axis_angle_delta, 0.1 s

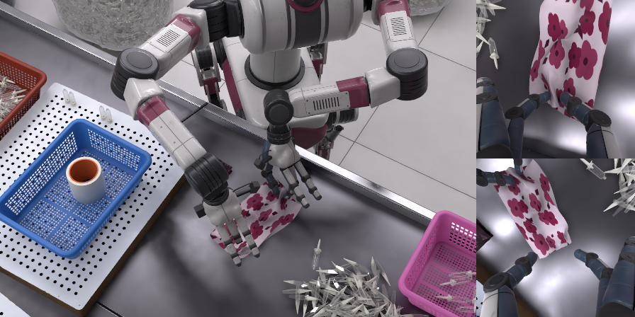R 743 -305 105, 0 21 -98, 99 17 3, 60, tips 0 -39 145, 23 103 129, 0 38 146, -23 102 129. L 632 -150 26, 46 -5 -89, -73 -59 -34, 14, tips 0 16 145, 23 -98 133, 0 -15 147, -23 -100 131. Camera 1616 -485 1647, -56 13 -82, 23 97 0

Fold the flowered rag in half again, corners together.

right position: 0.0 0.0 0.0; gripper: 6.0; thumb: 0.0 0.0 0.0; index: 0.0 0.0 0.0; middle: 0.0 0.0 0.0; ring: 0.0 0.0 0.0
left position: -0.5 -0.3 -0.4; rotation: -0.26 0.95 0.20 0.1; gripper: 1.4; thumb: 0.0 0.0 0.0; index: 0.0 -0.4 -0.5; middle: 0.0 0.0 0.0; ring: 0.0 -0.4 -0.4
